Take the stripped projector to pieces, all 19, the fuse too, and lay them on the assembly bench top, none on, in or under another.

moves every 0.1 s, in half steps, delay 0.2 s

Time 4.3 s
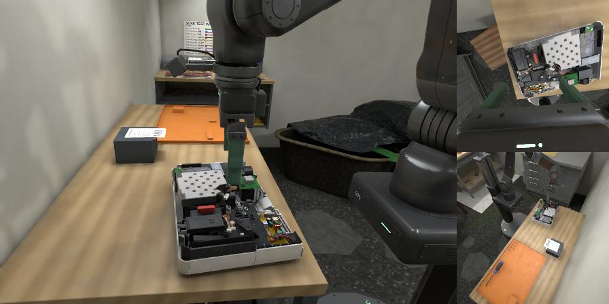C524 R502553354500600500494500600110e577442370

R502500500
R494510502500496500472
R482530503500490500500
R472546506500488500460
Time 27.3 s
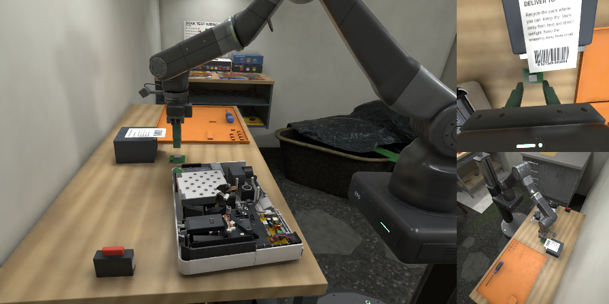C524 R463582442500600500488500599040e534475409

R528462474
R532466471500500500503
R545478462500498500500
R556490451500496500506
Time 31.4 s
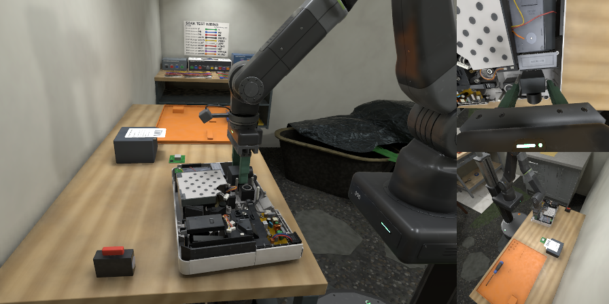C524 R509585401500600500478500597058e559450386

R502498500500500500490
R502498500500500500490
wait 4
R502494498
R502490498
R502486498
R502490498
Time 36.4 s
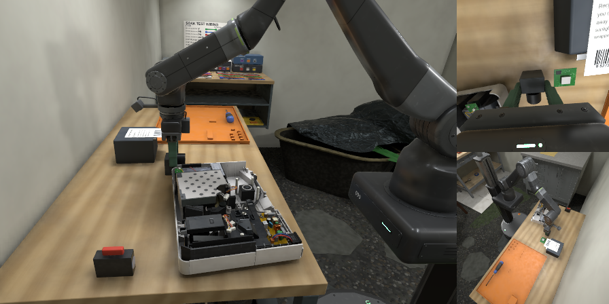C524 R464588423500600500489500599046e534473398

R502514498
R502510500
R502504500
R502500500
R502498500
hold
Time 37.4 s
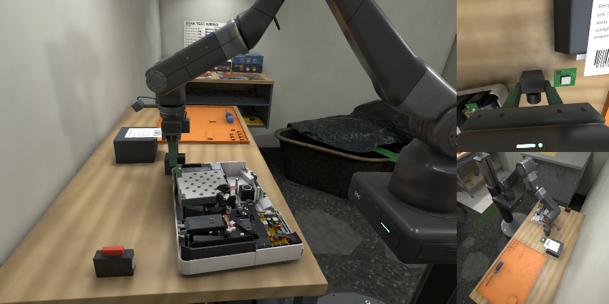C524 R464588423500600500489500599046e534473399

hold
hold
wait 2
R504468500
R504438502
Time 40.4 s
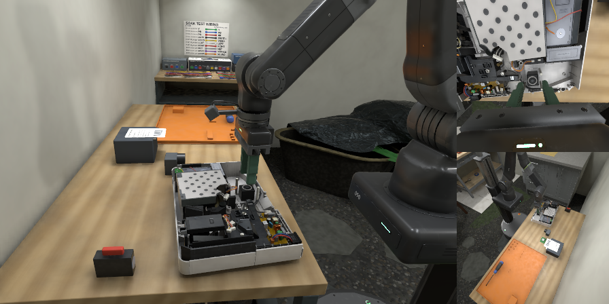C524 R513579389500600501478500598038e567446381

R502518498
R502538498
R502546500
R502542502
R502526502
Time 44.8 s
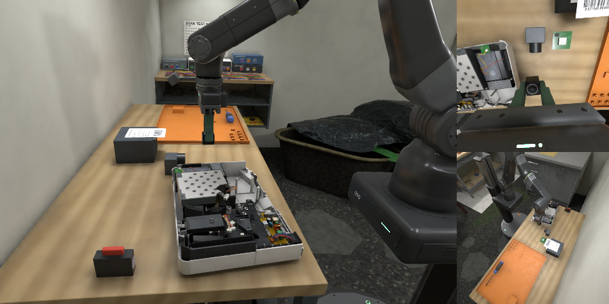C524 R486570425500600500483500599027e555453397

R455498562
R457500562500502500500
R455498564502504500500
R453496566
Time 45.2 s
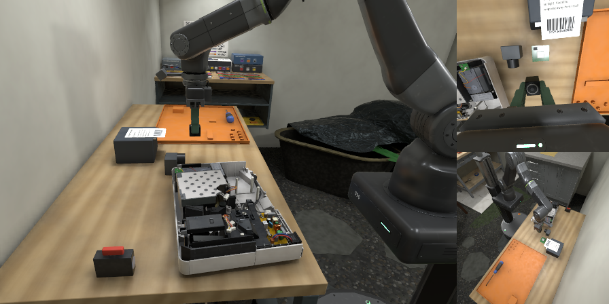C524 R477570438500600500485500599027e547460405

R455498564500502502500
R459504561500502502500
R468516549
R477530534
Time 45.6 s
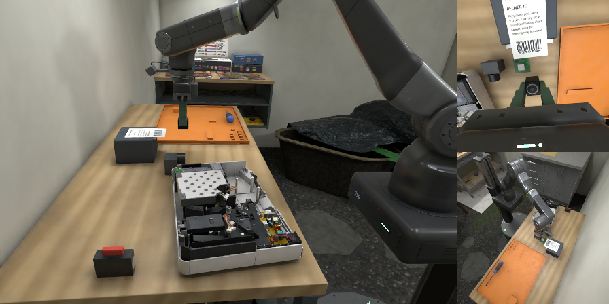C524 R465570454500600500488500599027e540470413

R489542515
R498550504
R502552500500502500500
R502550500
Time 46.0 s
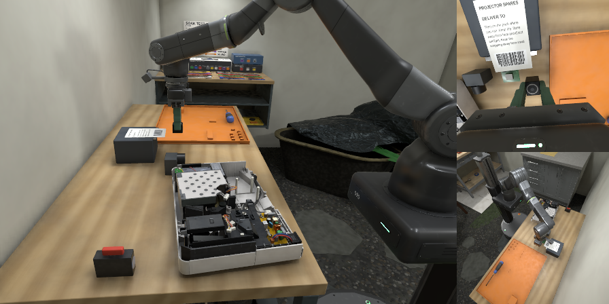C524 R461578460500600500488500599027e534479418

R502536500
R504522498
R504516496
R502516496
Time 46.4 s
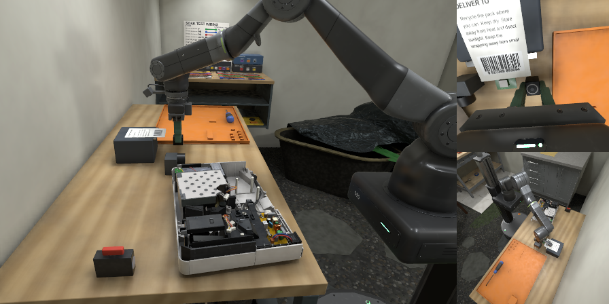C524 R461588460501600500489500599027e531484419

R502510498
hold
hold
hold
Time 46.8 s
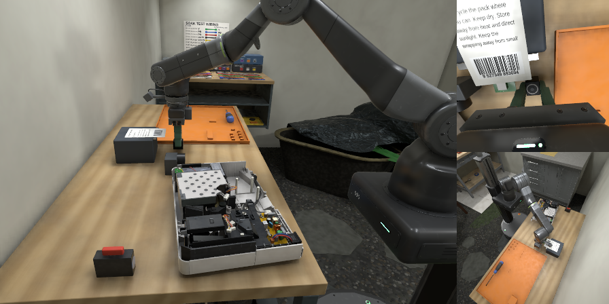C524 R461591460500600500489500599027e530485419

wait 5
R502500498
R502502498
R502504498
R502504498
hold
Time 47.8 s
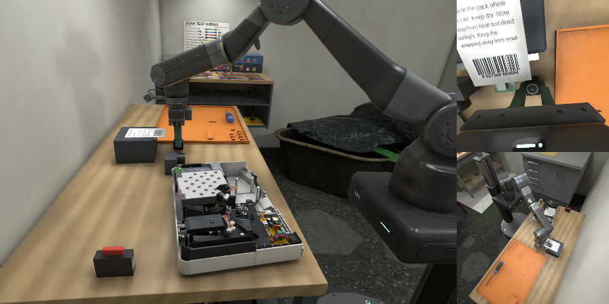C524 R461591460500600500489500599027e530485419

hold
R502498500
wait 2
R502500498
hold
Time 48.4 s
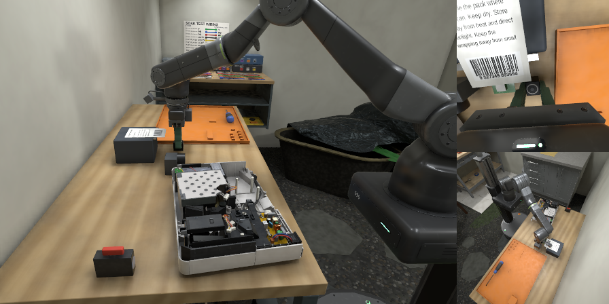C524 R461592460500600500489500599027e529486419

R502500498
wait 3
R502500498
hold
hold
R502500498500500500515
R502500498500500500513
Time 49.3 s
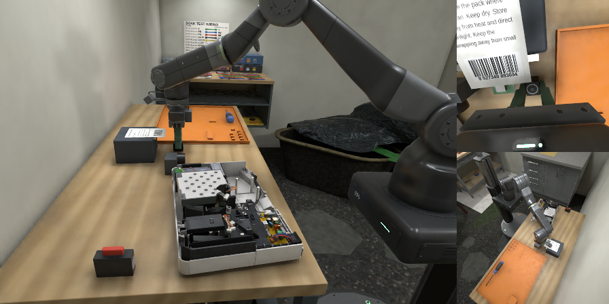C524 R461593460500600500489500599027e529486419

hold
hold
hold
R502496500
hold
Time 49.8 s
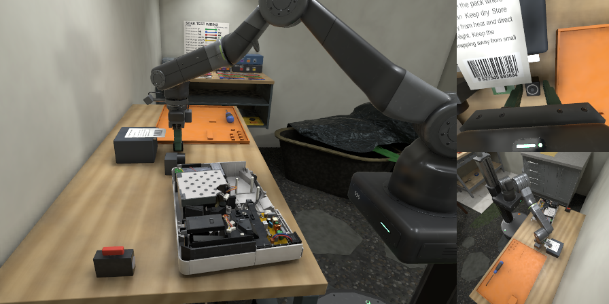C524 R461593460501600500489500599042e529486419

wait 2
R502478498
R502456498
R502448496
R502450496
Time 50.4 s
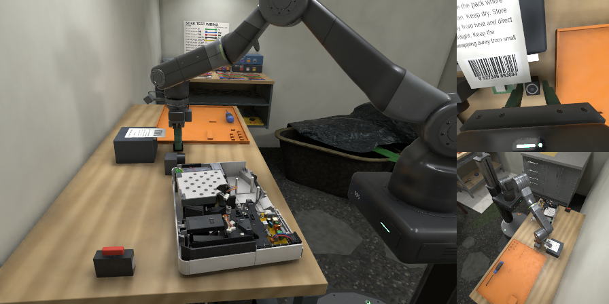C524 R461591460501600500489500599040e530486419

R500450498
R500450502
R509450515
R521454533502498500505
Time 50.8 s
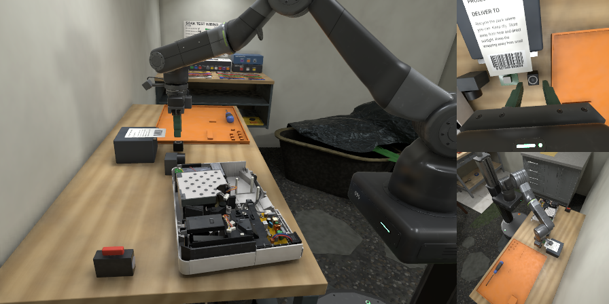C524 R461580460500600500489500599040e533481418

R530468546504488494500
R534484554507476487500
R539494559509472485500
R541492559511470485508
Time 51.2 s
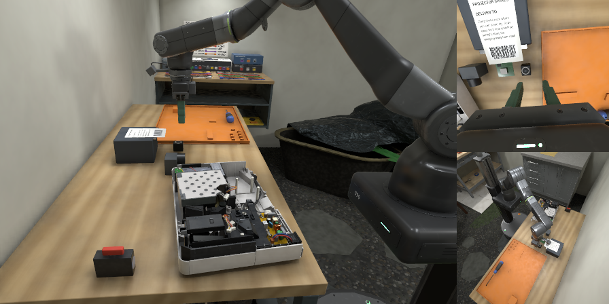C524 R463572465501600501487499599040e536477420

R539490559511470485500
R537490557511472485500
R537492559511472485500
R537490561511470485504
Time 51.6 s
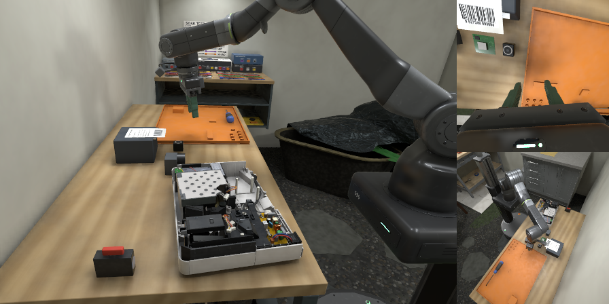C524 R472570480512599510463495593048e536479425

R537490563509470485500
R539492563509472485503
R539492561511472485500
R535490559511472485500
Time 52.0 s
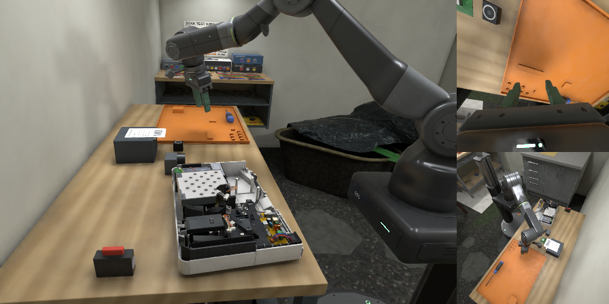C524 R479568492519596519445494583052e537480429

R533488560511472485500
R533488560511470485505
R535486559511470485500
R533486558509474485500
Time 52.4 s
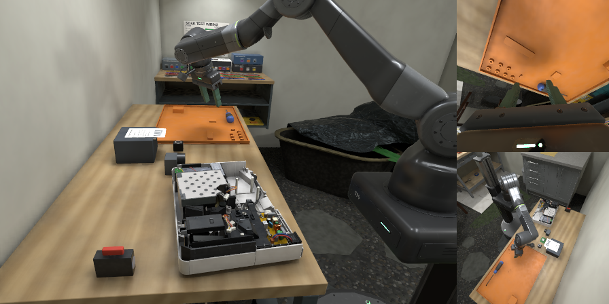C524 R487567508525591532426496567055e539481434

R521492534505484492500
hold
R502496498
R502496498502500500500
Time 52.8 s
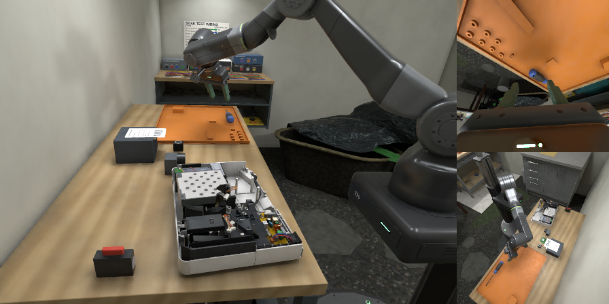C524 R493565520526587542415501552060e541481437

hold
hold
R509506509510490499503
R516514521518480497497
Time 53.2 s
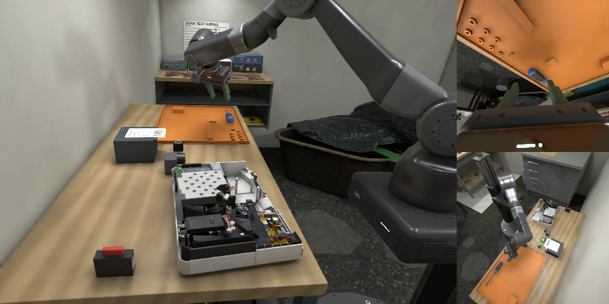C524 R493565520526587543414500552060e542481437

R518516523520476496500
R516516521522476496495
R516514521522476496500
R516514521522476494500
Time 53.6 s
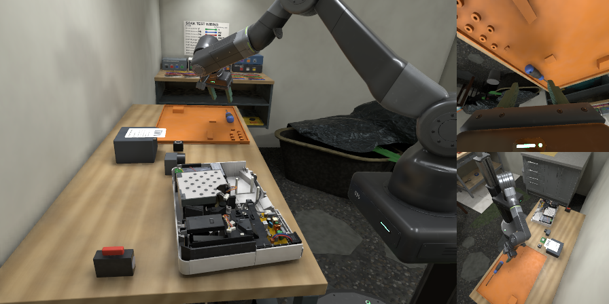C524 R495567523522581554409497541063e543479437

R516514523522476494500
R516514523520476496496
R516514523520476496500
R516514521522476496500
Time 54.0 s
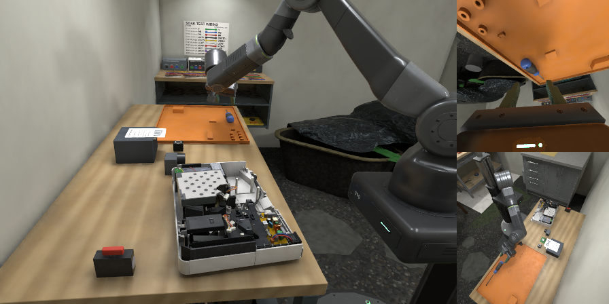C524 R498571529514570570403496523055e546477439

R514516519522476496500
R514516521520476496497
R514514523520476496500
R514514523520476496500
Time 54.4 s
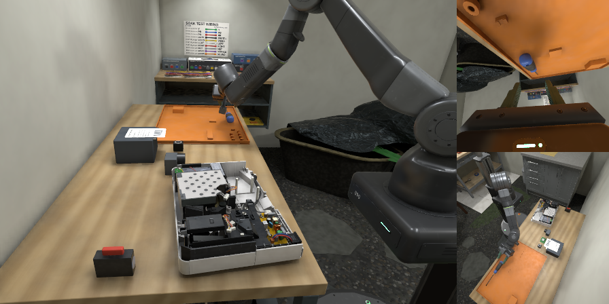C524 R501575534502558582400497505051e550477444

R509522515512484497500
R505530510
R499530508
R499526508
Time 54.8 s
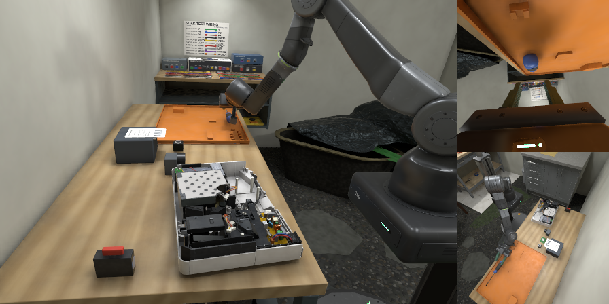C524 R504579538491548587401500489048e554480452

R500516504
hold
R502498498
hold
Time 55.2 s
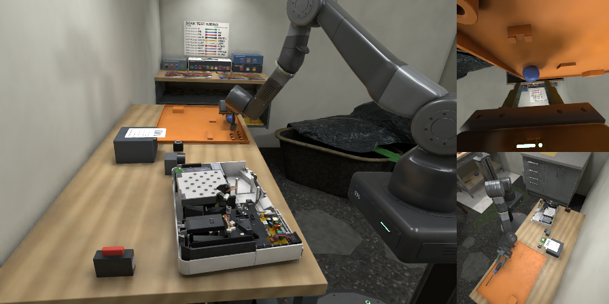C524 R503585540491548587401500489048e552485455

hold
R502504504
R501508508
R501512510
R503512510
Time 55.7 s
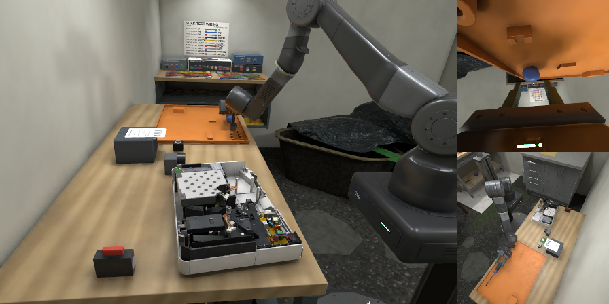C524 R503586540490548587401500489048e552486455

R503512510
R501514510
R500512506
R502508502
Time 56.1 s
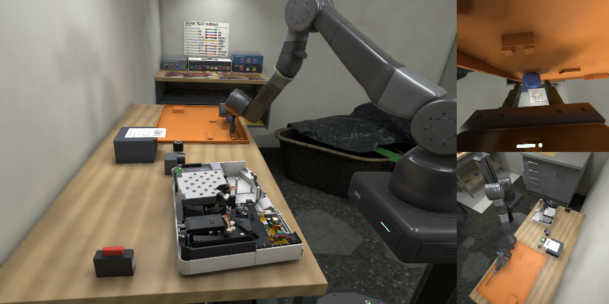C524 R503589543491548587401500489048e552489457

R502506500
R502506500
hold
hold
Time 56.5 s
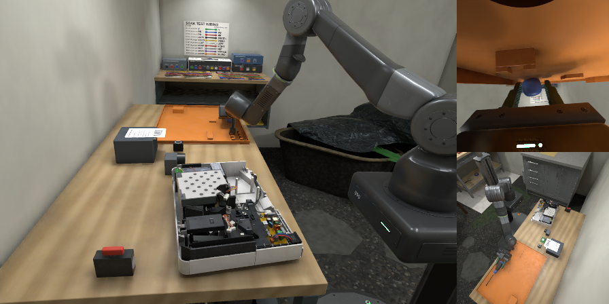C524 R503592544490548587401500489048e551491459

hold
R502496498502500500460
R502498498502500500460
R502498498500500500460
hold
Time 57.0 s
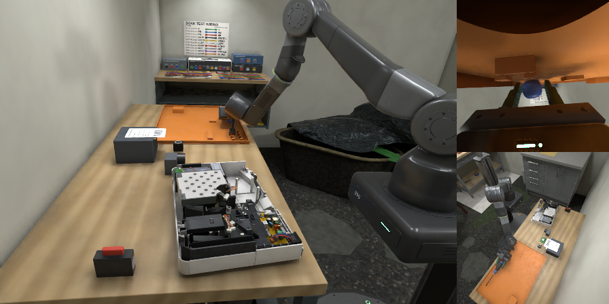C524 R503592544491547588401500489048e551492459

R502496498500500502460
hold
R502498500
hold
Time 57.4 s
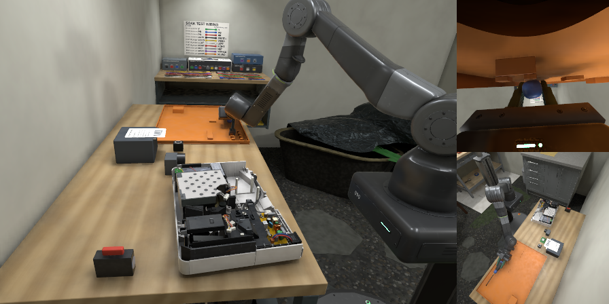C524 R503592544490547588401500489033e551492459

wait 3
R502484498
R502468498
R502460498
R504458498
